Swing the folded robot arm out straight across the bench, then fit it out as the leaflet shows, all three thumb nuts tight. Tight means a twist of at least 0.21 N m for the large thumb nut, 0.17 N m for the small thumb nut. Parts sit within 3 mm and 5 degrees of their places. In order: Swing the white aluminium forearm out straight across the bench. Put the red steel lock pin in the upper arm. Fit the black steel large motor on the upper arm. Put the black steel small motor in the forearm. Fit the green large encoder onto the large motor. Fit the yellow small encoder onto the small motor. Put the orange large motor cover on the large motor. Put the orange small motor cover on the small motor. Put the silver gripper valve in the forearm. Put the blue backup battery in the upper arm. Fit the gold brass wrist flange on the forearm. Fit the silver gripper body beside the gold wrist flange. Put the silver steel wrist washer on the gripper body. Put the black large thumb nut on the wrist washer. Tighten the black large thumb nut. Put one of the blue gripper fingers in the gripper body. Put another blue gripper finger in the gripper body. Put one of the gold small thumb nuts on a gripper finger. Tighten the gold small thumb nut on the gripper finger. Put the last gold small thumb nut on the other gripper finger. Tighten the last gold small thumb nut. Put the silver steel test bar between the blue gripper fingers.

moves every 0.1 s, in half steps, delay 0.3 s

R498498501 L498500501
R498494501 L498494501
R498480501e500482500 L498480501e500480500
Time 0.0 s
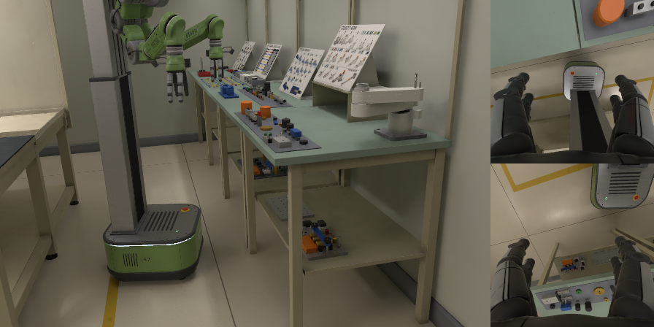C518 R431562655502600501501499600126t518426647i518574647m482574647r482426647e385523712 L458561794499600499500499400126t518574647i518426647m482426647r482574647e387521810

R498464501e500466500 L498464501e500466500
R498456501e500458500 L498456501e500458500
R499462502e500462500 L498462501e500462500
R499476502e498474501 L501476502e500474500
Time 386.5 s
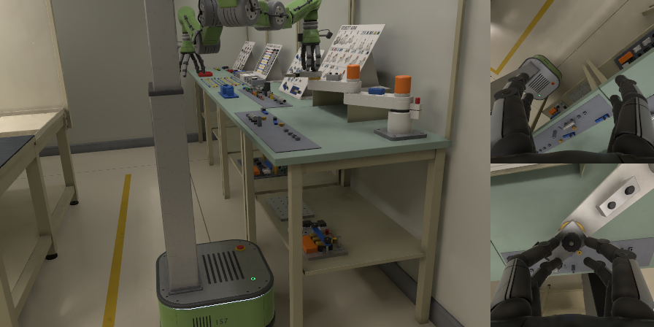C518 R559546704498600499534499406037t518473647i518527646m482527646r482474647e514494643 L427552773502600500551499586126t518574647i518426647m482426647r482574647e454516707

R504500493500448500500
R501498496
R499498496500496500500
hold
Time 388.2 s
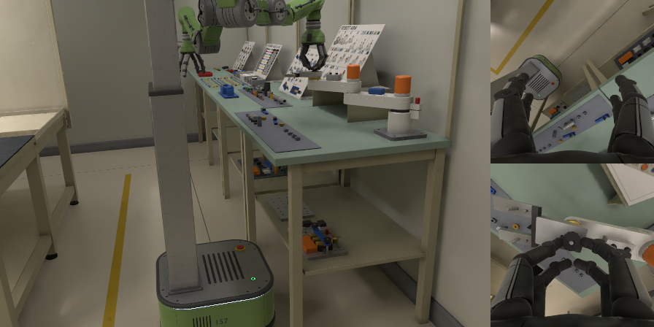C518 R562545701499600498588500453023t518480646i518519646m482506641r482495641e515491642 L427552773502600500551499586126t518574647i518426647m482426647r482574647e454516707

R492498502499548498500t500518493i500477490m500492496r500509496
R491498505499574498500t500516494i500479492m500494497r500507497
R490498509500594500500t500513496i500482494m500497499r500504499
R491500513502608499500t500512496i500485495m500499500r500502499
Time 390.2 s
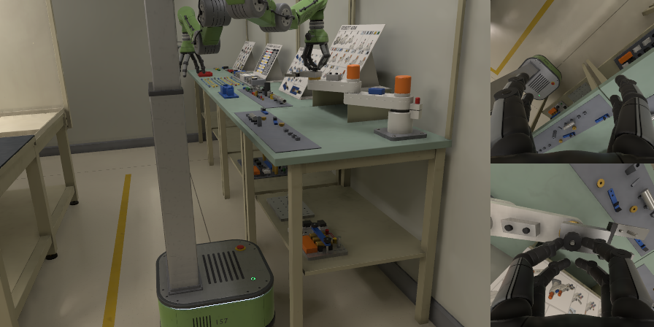C518 R568546712501600502428499569024t518480647i518521647m482509643r482492643e521498650 L427552773502600500551499586126t518574647i518426647m482426647r482574647e454516707

R501500487500556500500t501508498i499487496m500502501r500498501
R500498494500526500500t501507498i499489497m500502501r500498501
Ri499489497m500503501r500497501
Rt500506498i499491497m500504501r500497501
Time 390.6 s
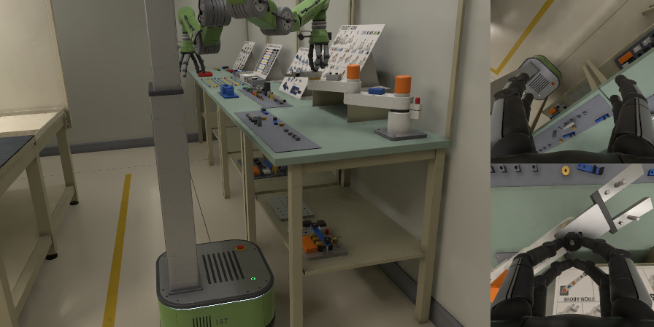C518 R570546708501600501489499599024t518480647i518520646m482508643r482493643e521500648 L427552773502600500551499586126t518574647i518426647m482426647r482574647e454516707

Rt500505498m500504501r500496501
Rt500503499i500496499m500501500r500499500
Rt500501500i500499500m500498499r500502499
R498500499500486500500t500499500i500501500m500498499r500502499
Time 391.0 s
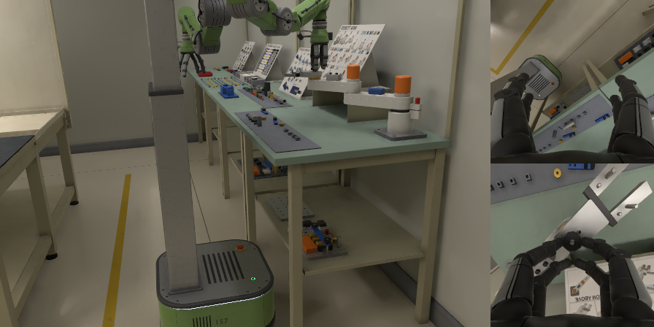C518 R571546708501600501495499600025t518480647i518521647m482511644r482490644e522500648 L427552773502600500551499586126t518574647i518426647m482426647r482574647e454516707

R496500501500466500500t500499500i500502500m500500499r500500499
R495500505500438500500t500498500i500502500m500502500r500498500
R493500510500410500500t500497500i500502500m500503501r500497501
R489500512502394499500t500494500i500506500m500511502r500488502
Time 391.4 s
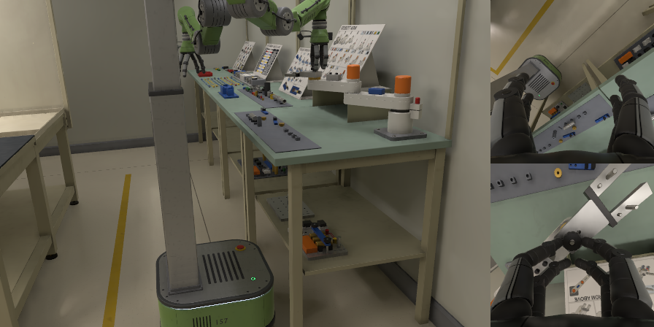C518 R570546708501600501488499599027t518479647i518522647m482511643r482491643e522499649 L427552773502600500551499586126t518574647i518426647m482426647r482574647e454516707

R486498510502390499500t500496500m500512503r500487503
R483498507500388500500i500503499m500511502r500488502
R483496505500388500500i500499500m500507502r500492502
R482498501502388499500i500498500m500504501
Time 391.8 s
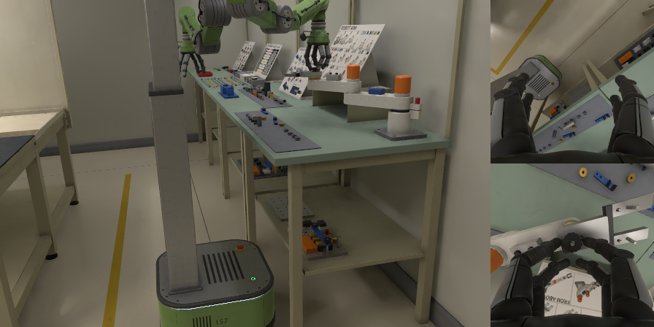C518 R568546711500600502429499570036t518474647i518526647m482516644r482484644e521497650 L427552773502600500551499586126t518574647i518426647m482426647r482574647e454516707

R481498499502388499500
R482498495500388500500r500499500
R483498490500390500500
R486500487500388500500
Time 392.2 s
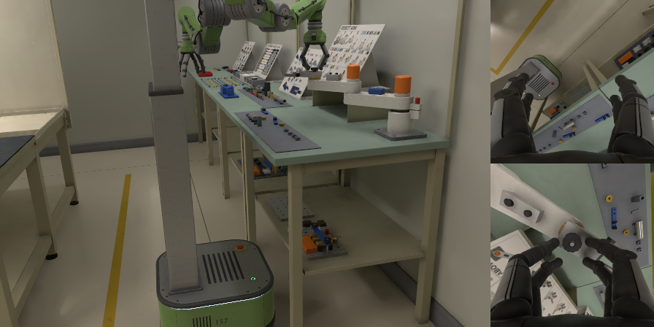C518 R563546712499600502400499495038t518473647i518527647m482525647r482475647e518496649 L427552773502600500551499586126t518574647i518426647m482426647r482574647e454516707

R487500485500388500500
R489500482500388500500
R493498481500388500500
R495498483500400500500
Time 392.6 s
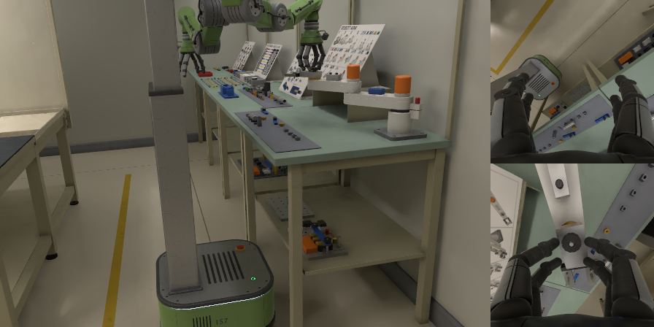C518 R559546710498600500435499424037t518473647i518527647m482526647r482474647e516496647 L427552773502600500551499586126t518574647i518426647m482426647r482574647e454516707

R498498486500422500500
R499498490500452500500
R500498494500478500500
hold
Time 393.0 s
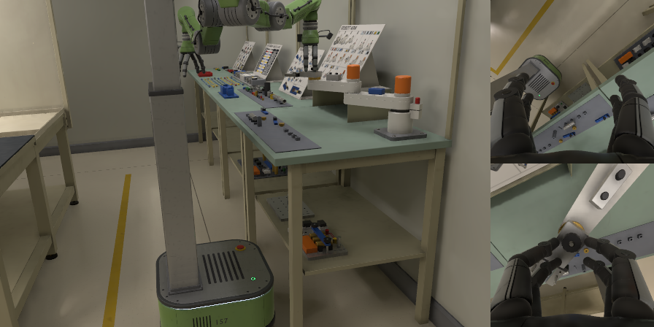C518 R558546705498600499505499400037t518473647i518527647m482526647r482474647e515495645 L427552773502600500551499586126t518574647i518426647m482426647r482574647e454516707

hold
hold
R496498499
R494498500
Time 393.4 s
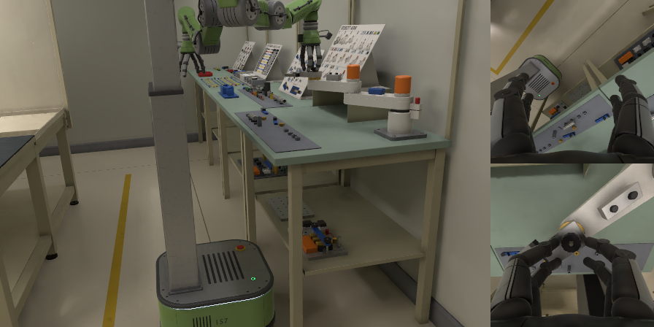C518 R559546704498600498521499402037t518473647i518527647m482526647r482474647e515494644 L427552773502600500551499586126t518574647i518426647m482426647r482574647e454516707

hold
hold
hold
Rt500506500i500495500m500495500r500505500
hold
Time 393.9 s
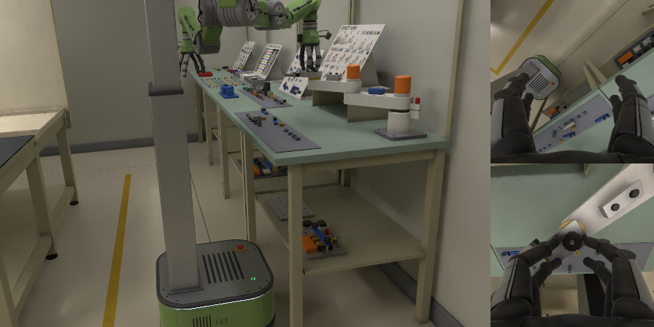C518 R558546705498600498521499402037t518473647i518527647m482526647r482474647e514494644 L427552773502600500551499586126t518574647i518426647m482426647r482574647e454516707

Rt500506500i500495500m500495500r500505500
Rt500506500i500495500m500495500r500505500
Rt500504500i500494500m500495500r500505500
Rt500501499i500499500m500495500r500505500
Rm500495500r500505500
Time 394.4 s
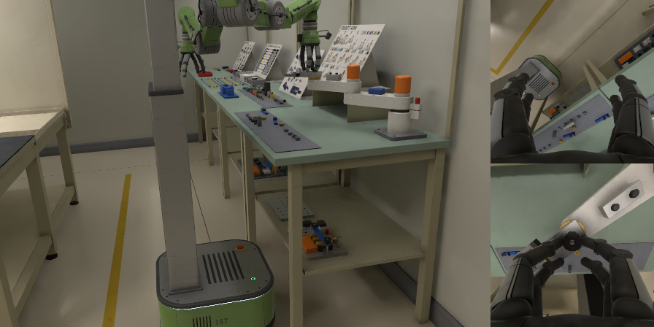C518 R558546705498600498521499402027t518479647i518522647m482521647r482479647e514494644 L427552773502600500551499586126t518574647i518426647m482426647r482574647e454516707

Rm500495500r500505500
R499498498m500495500r500505500
Rm500495500r500505500
Rm500495500r500505500
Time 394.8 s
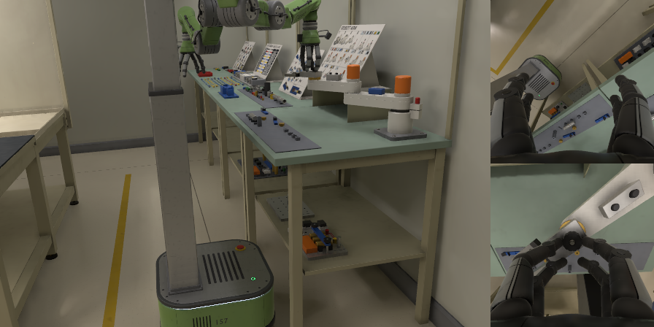C518 R558546705498600498521499402027t518479647i518522647m482515647r482485647e514494644 L427552773502600500551499586126t518574647i518426647m482426647r482574647e454516707

Rm500495500r500505500
Rm500495500r500505500
Rm500495500r500505500
R498498499502512499500t500512496i500482494m500485493r500515493
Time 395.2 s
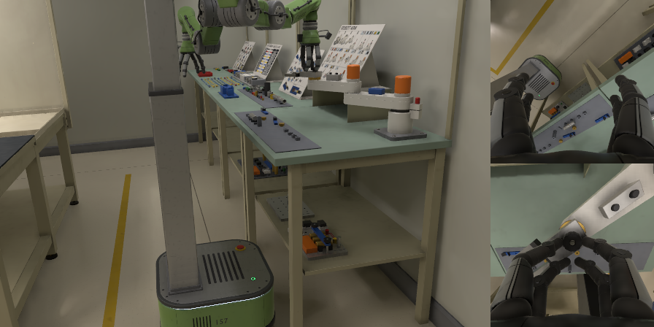C518 R558546705498600498521499402027t518479647i518522647m482509647r482491647e514494644 L427552773502600500551499586126t518574647i518426647m482426647r482574647e454516707

R499498502500532500500t500523490i500467484m500472481r500528481
R499498504500552500500t500530484i500457474m500463470r500537470
R500498508500568500500i500458475m500464472r500536472
R500498506500560500500t501530484m500464473r500536473
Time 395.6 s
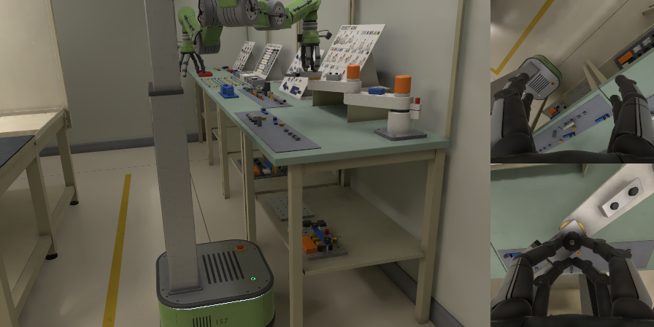C518 R558546705498600499510499401023t518481646i518520647m482505646r482495646e515495645 L427552773502600500551499586126t518574647i518426647m482426647r482574647e454516707

R499496502500532500500
hold
hold
hold
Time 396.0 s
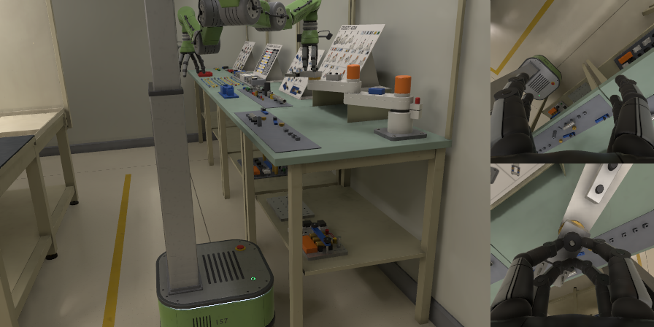C518 R558546708497600499473499404022t518482646i518520646m482504645r482495645e515495646 L427552774502600500551499586126t518574647i518426647m482426647r482574647e454516707

hold
R497496497
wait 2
R498496501499534498500
R502496506499562498500
R501496504502550499500
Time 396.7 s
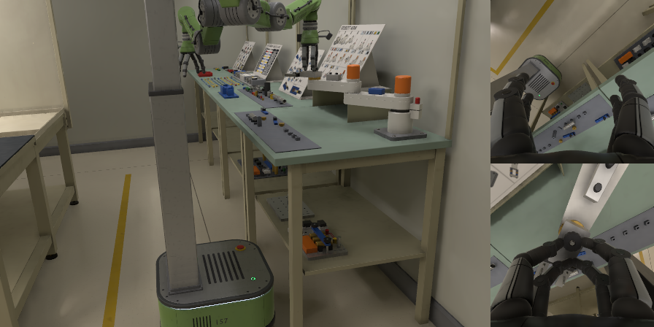C518 R558546708497600499473499404022t518482646i518520646m482504645r482495645e515495646 L427552773501600500551499586126t518574647i518426647m482426647r482574647e454516707

R498496499502520499500
hold
hold
R498496501500522500500
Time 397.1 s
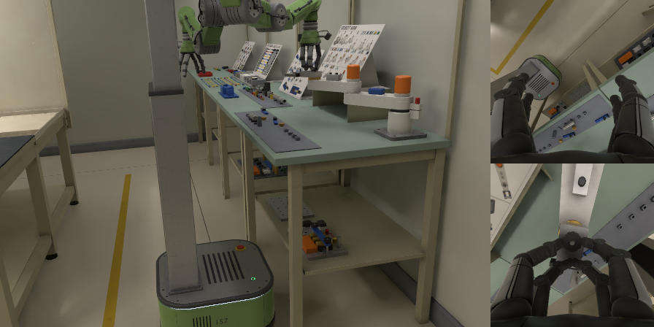C518 R559546709498600501446499416022t518481646i518520646m482504645r482495645e516496647 L427552773501600500551499586126t518574647i518426647m482426647r482574647e454516707

R501496502500540500500
R500496500500532500500
hold
hold
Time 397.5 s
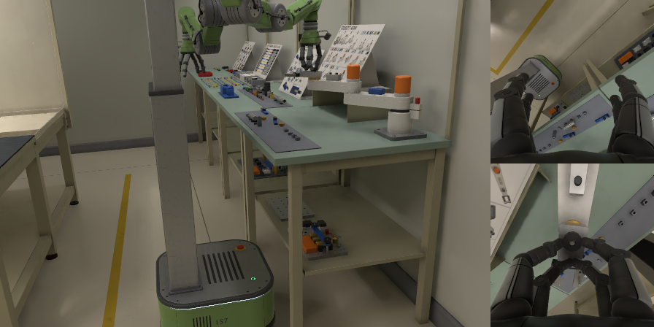C518 R559546710498600501435499424022t518481646i518520646m482504645r482495645e516496648 L427552773502600500551499586126t518574647i518426647m482426647r482574647e454516707

R498496499499518498500
R500496500500530500500
R500496500500524500500
hold
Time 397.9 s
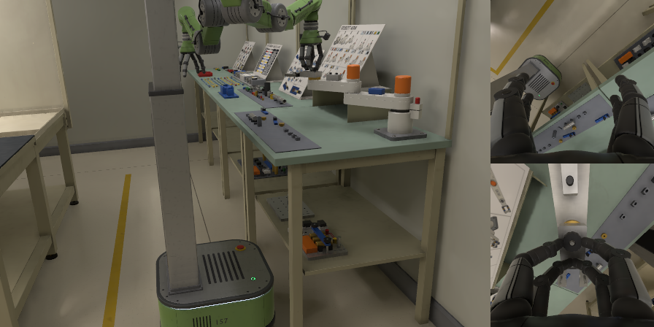C518 R559546711498600501429499430022t518481646i518520646m482504645r482495645e516496648 L427552773501600500551499586126t518574647i518426647m482426647r482574647e454516707

hold
hold
Rt501523489i499467484m500471481r500529481
R498496494500498500500t500508497i500488496m500489495r500511495
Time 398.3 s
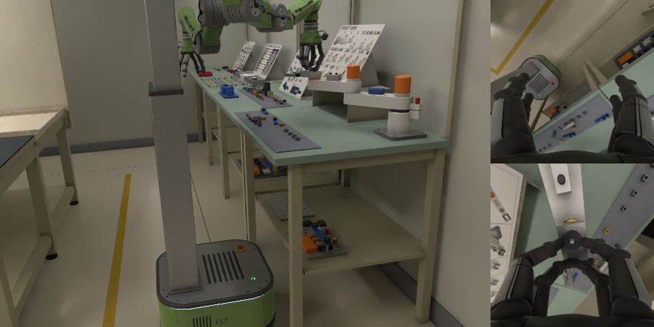C518 R559546712498600501422499437022t518482646i518519646m482504645r482495645e517496649 L427552774502600500551499586126t518574647i518426647m482426647r482574647e454516707

R498496492499480498500t500499500i500501500m500501500r500499500
R495496489499458498500t500499500i500501500
R494498485500432500500t500499500i500501500m500501500r500499500
R491498484500412500500t500499499i500501499m500501499r500499499
R493498483500402500500t500495500i500505500m500507500r500493500
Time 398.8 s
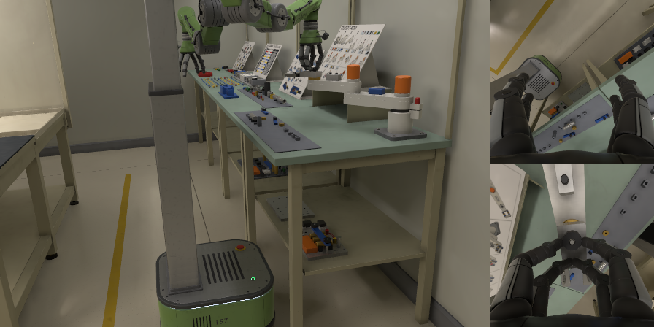C518 R559546710498600501432499426027t518479646i518522647m482507646r482493646e516496648 L427552773502600500551499586126t518574647i518426647m482426647r482574647e454516707

R493500483500402500500t500490500i500510500m500516501r500484501
R498500484500420500500t501491500i500508500m500518501r500483501
R499500488500442500500t501497500i500503500r500487501
R500498492500468500500t500502500i500498500r500493500
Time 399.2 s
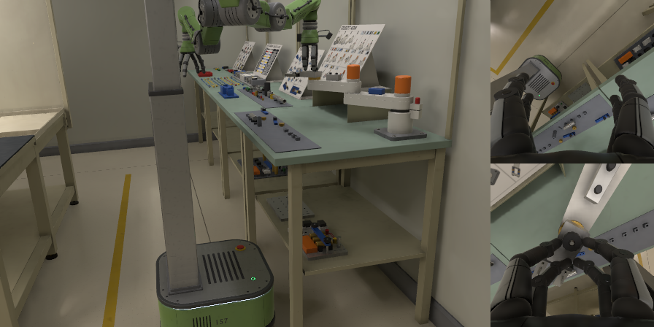C518 R558546706498600499494499400036t518474646i518526646m482513646r482487646e515495645 L427552773502600500551499586126t518574647i518426647m482426647r482574647e454516707

Rt500504500i500496500
hold
hold
hold
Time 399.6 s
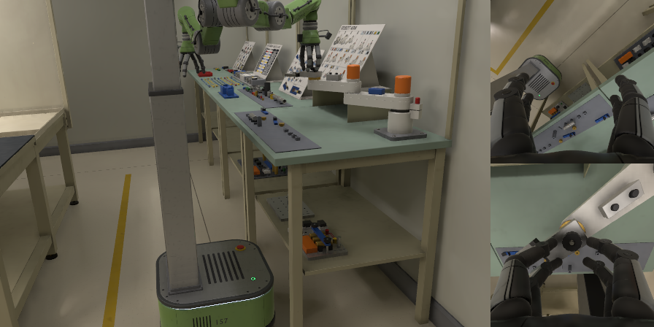C518 R558546704498600499521499402040t518472646i518528646m482526646r482474646e514495644 L427552773502600500551499586126t518574647i518426647m482426647r482574647e454516707

hold
Rt500504500i500495500m500496500r500505500
R498498499
Rt500504500m500496500
Rt500504500i500495500m500496500r500505500
Rt500504500i500501500m500496500r500505500
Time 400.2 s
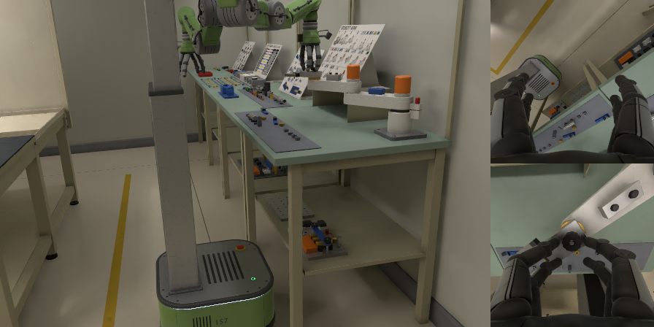C518 R558546704498600499521499402032t518476646i518523646m482524646r482477646e514495644 L427552773502600500551499586126t518574647i518426647m482426647r482574647e454516707

Rt500504500i500501500m500496500
Rt500499500i500501500m500496500r500505500
Rm500496500r500505500
Rm500496500r500505500
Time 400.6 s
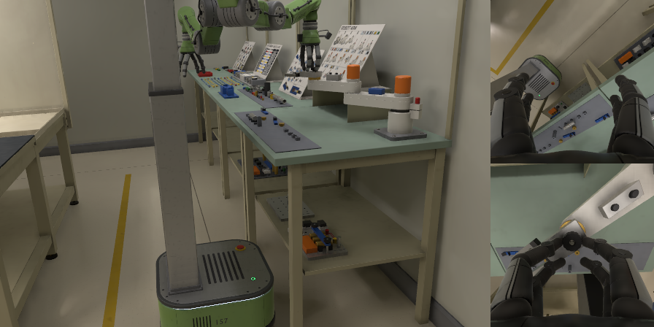C518 R558546705498600499521499402028t518479647i518523647m482519646r482482646e514495644 L427552773502600500551499586126t518574647i518426647m482426647r482574647e454516707

Rm500496500r500505500
Rm500496500r500505500
Rm500496500r500505500
Rm500496500r500505500
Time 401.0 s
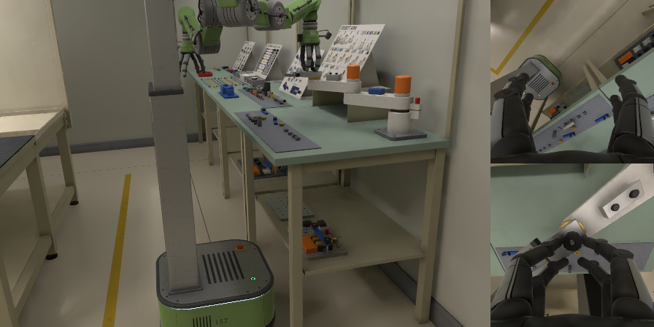C518 R558546705498600499521499402030t518478646i518524647m482515646r482487647e514495644 L427552773502600500551499586126t518574647i518426647m482426647r482574647e454516707

Rm500496500r500505500
Rm500496500r500505500
Rm500496500r500503500
Rm500495500
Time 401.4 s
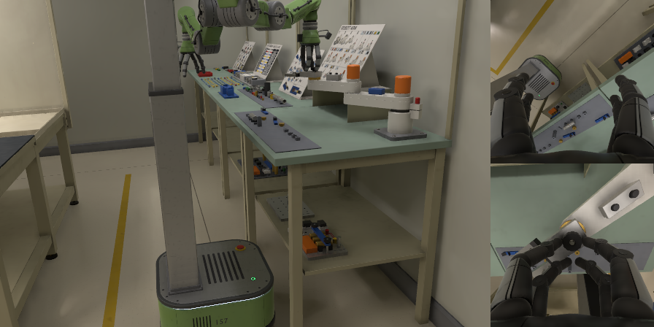C518 R558546705498600499521499402030t518478646i518523647m482511646r482493647e514495644 L427552773502600500551499586126t518574647i518426647m482426647r482574647e454516707

Ri500499500m500497500
R498498501500510500500t500511496i500483494m500484492r500517491
R499498502500528500500t500502500i500497500m500497499r500502499
R497498505500546500500i500497499m500496498r500504498
R498498507500558500500t500512496i500480493m500480490r500520489
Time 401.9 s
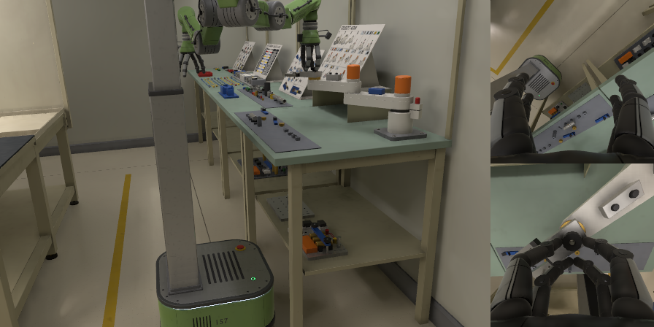C518 R558546705498600499520499402029t518478646i518523647m482508647r482494647e514495644 L427552773502600500551499586126t518574647i518426647m482426647r482574647e454516707

R497500505500550500500t500524490i500465483m500466478r500534477
R499498502500526500500t500529485i500459477m500460470r500540469
Re498492501
Ri500460477m500460471r500540470
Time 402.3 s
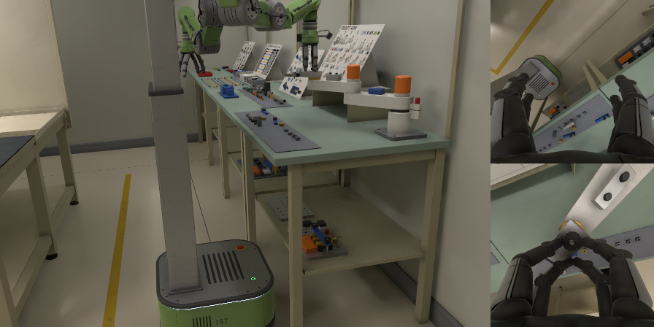C518 R558546707498600499486499401024t518480646i518520646m482506646r482496646e515496646 L427552773502600500551499586126t518574647i518426647m482426647r482574647e454516707

hold
hold
R498498501502520499500
R499498502502538499500
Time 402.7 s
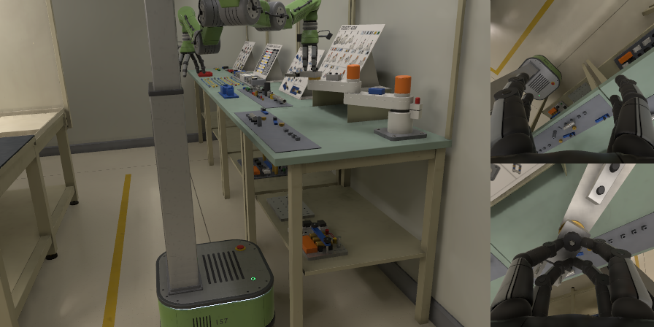C518 R558546707498600499480499402022t518482645i518520646m482505646r482496646e515495646 L427552773502600500551499586126t518574647i518426647m482426647r482574647e454516707

R498498501500530500500
R498498499
hold
hold
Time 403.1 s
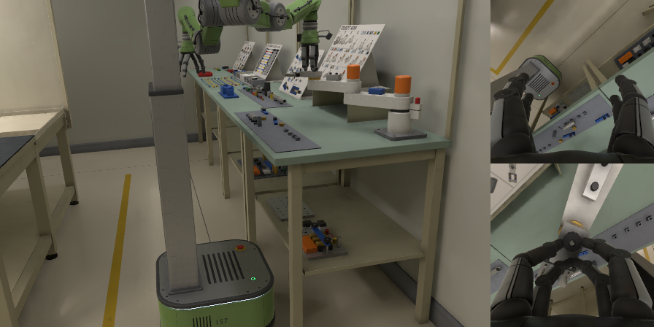C518 R558546708498600500464499407022t517481645i518520646m482505646r482496646e515496646 L427552773502600500551499586126t518574647i518426647m482426647r482574647e454516707

R498498499500518500500
R500498500500530500500
R498498501499524498500
Ri499460477r500540469
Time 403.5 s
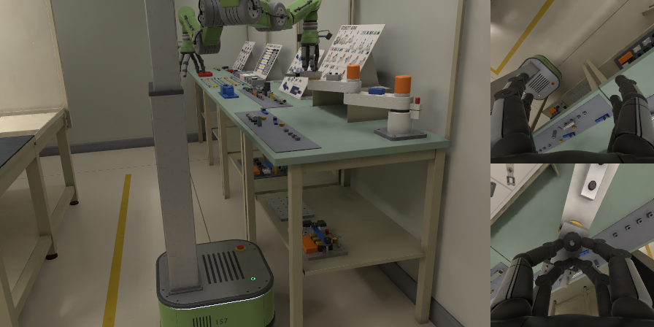C518 R558546708497600500460499408022t517481645i518520646m482505646r482496646e515496647 L427552773502600500551499586126t518574647i518426647m482426647r482574647e454516707

Ri499459477
R499498496502504499500i498459477
Ri498459477m500460470
Ri498459477
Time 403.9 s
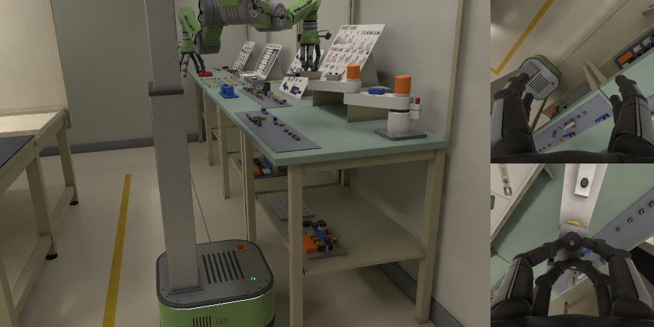C518 R558546709498600500451499413022t517481645i518520646m482505646r482496646e515496647 L427552773502600500551499586126t518574647i518426647m482426647r482574647e454516707

Ri498460477
Ri498460477
Ri498460477
Ri497460477
Rt502527486i497460477
Ri497460477
Ri497460477
Ri497460477
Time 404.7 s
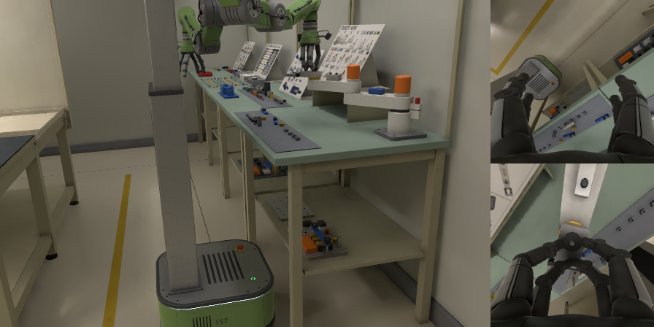C518 R559546709498600500451499413022t517481645i518520646m482505646r482496646e515496647 L427552773502600500551499586126t518574647i518426647m482426647r482574647e454516707

R498498499500510500500i497460477
R500498500500524500500i497460477
R500498500500526500500i496459477
Ri496460477
Rt502527486i496460477
Ri496461477
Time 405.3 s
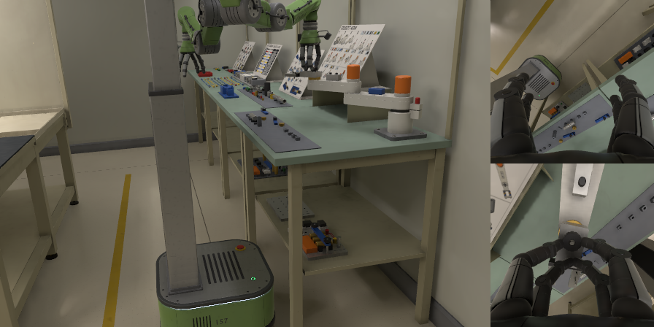C518 R558546710498600500443499418022t517482645i518519646m482505646r482496646e516496648 L427552773502600500551499586126t518574647i518426647m482426647r482574647e454516707

Ri496461477
Rt501515494i498478491m500478488r500523487
Rt499500500i500499500m500499500r500501500
Rt500499500i500501500m500501500r500499500
Rt500499500i500501500m500501500r500499500
Rt501499499i500501499m500501499r500499499
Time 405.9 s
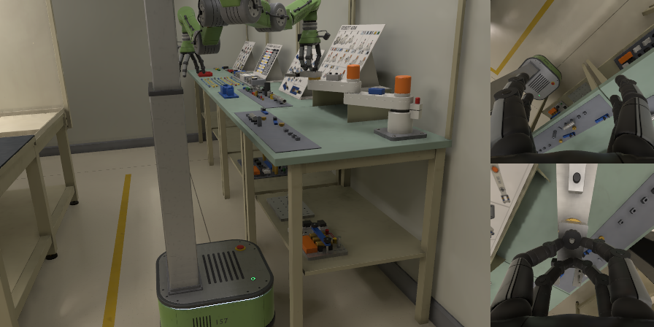C518 R558546710498600500441499420022t518481646i518519646m482506646r482496647e516496648 L427552774502600500551499586126t518574647i518426647m482426647r482574647e454516707

Rt500499499i500502499m500502499r500498499
Rt501491500i500509500m500512499r500488499
Rt501489501i500511501m500518500r500482500
Rt501491501i500507501r500482500
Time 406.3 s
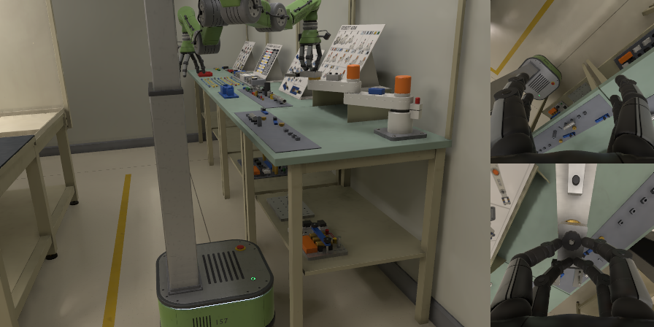C518 R559546710498600500440499420028t518478646i518522646m482508647r482494647e516496647 L427552773502600500551499586126t518574647i518426647m482426647r482574647e454516707

Rt500498500i500501500
Rt500503500i500497500
Rt500505500i500496500
R499490498t500505500
